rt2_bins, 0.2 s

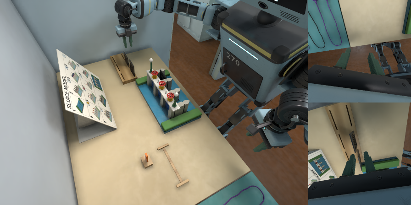R 533 -482 187, 0 2 -100, -100 0 0, 24. L 363 328 232, -1 0 -100, -39 -92 0, 48. Base. Camera 789 382 757, -28 -54 -79, -90 44 1

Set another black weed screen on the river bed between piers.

0 140 118 110 128 128 128 200 128 128 128 128 128 128 143 128 128 128
